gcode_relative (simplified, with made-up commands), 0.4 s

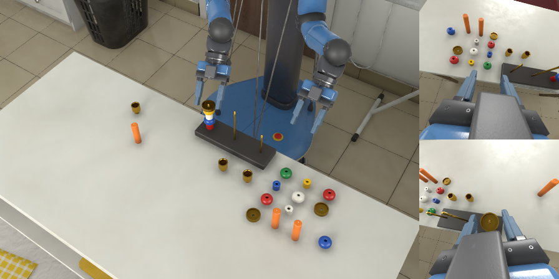R 563 183 141, 64 30 -71, 42 -91 0, 56. L 453 459 149, 70 9 -71, 13 -99 0, 54. Camera 1276 889 1217, -44 -44 -78, -67 74 -4

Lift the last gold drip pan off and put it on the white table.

T1 G91 G1 X0.3 Y0.1 Z0.0 A0.0 B0.0 C0.0 S51.7
